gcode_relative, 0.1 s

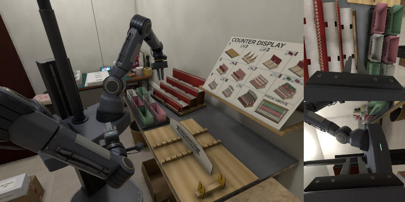R 278 2 190, -89 45 0, 0 1 -100, 22. L 75 595 187, 24 -11 -96, -44 -90 -1, 14. Base. Camera 759 -250 585, -60 64 -47, 74 67 -4

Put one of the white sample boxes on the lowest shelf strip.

T2 G91 G1 X-3.4 Y-20.9 Z-9.4 A0.1 B0.0 C-0.2 S17.4
